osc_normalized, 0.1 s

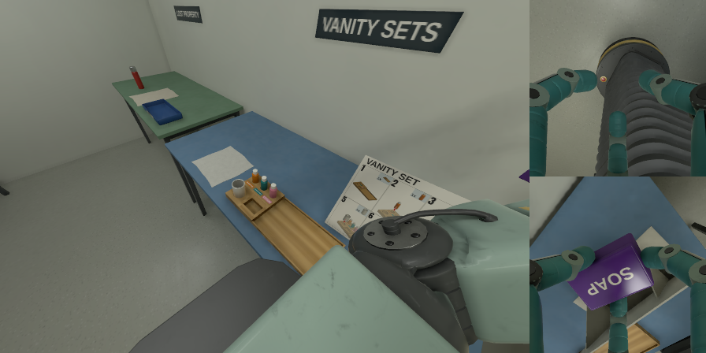R -108 -789 344, -3 -13 -99, -34 93 -11, 48, tips 0 -31 146, 26 16 146, -29 18 146. L 364 300 279, 0 0 -100, 83 -55 0, 43, tips 0 30 147, 25 -15 147, -26 -15 147. Base. Camera 84 -52 640, 56 -43 -70, -61 -79 0

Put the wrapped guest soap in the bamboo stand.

[-0.001, -0.003, -0.002, 0.000, 0.000, 0.000, 0.53, 0.000, 0.000, 0.000, 0.000, 0.000, 0.000, 0.000, 0.000, 0.000, -0.001, -0.003, 0.001, 0.000, 0.000, 0.000, 0.38, 0.000, 0.000, 0.000, 0.000, 0.000, 0.000, 0.000, 0.000, 0.000, 0.071, 0.089, -0.048]
